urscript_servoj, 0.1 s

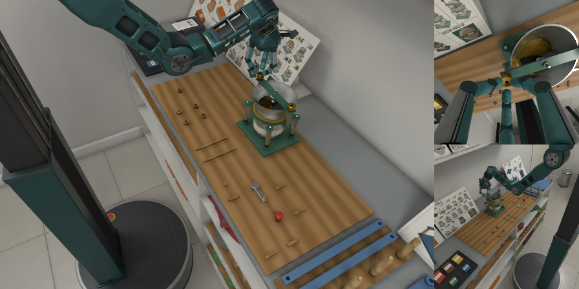R joints -3 34 78 26 -82 140, 602 77 242, -1 -1 -100, -68 -73 1, 16, tips 0 -17 151, 14 8 151, -14 8 152. Torso joints 835. Base. Camera 147 -682 864, 24 61 -76, 93 -36 0
servoj([-0.0575, 0.5968, 1.3606, 0.4583, -1.4364, 2.4372])
rq_move(227)
set_thumb([0.000, -0.017, 0.151])
set_index([0.014, 0.008, 0.151])
set_middle([-0.014, 0.008, 0.152])
set_torso([0.835])
set_base([0.000, 0.000, 0.0000])

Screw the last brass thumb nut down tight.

servoj([-0.0172, 0.7099, 1.1431, 0.6785, -1.6526, 1.9266])
rq_move(231)
set_thumb([0.000, -0.015, 0.152])
set_index([0.012, 0.007, 0.152])
set_middle([-0.011, 0.007, 0.153])
set_base([0.000, 0.000, -0.0002])
